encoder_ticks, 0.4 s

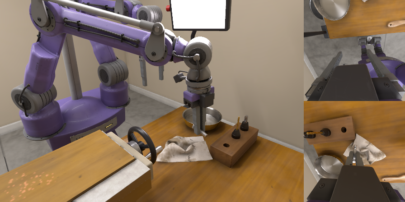R joints -31 29 98 -2 78 44, 472 145 80, 2 8 -100, -22 -97 -8, 8. L joints 7 -34 88 1 80 -7, 200 205 165, 0 0 -100, 0 -100 0, 80. Torso joints 241. Camera 749 -278 420, -69 59 -43, 67 74 -6
1692,2383,3166,2028,2938,2549,8,2131,1657,3053,2062,2963,1963,80,241

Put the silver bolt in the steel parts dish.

1598,2362,3190,2043,2926,2369,0,2131,1657,3053,2062,2963,1964,80,241
